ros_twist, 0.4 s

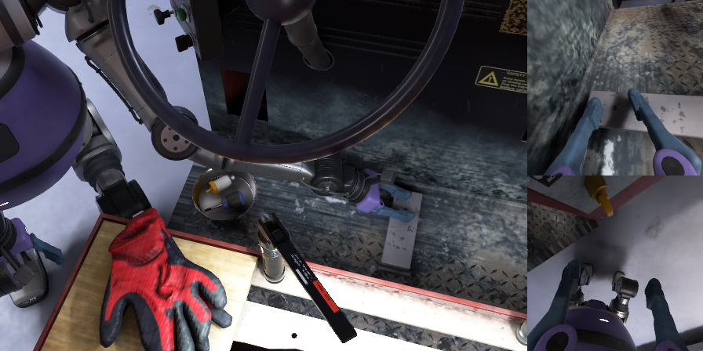R 403 -16 285, 0 0 -100, 0 -100 0, 100. L 529 721 48, 46 70 -55, 87 -49 10, 41. Camera 1001 179 1217, -50 22 -84, 48 87 -5

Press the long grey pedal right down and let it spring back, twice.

right_twist: {linear: {x: 0.000, y: 0.000, z: 0.000}, angular: {x: 0.00, y: 0.00, z: 0.00}}
right_gripper: {position: 0.100}
left_twist: {linear: {x: 0.000, y: -0.005, z: -0.015}, angular: {x: 0.00, y: 0.00, z: 0.00}}
left_gripper: {position: 0.042}
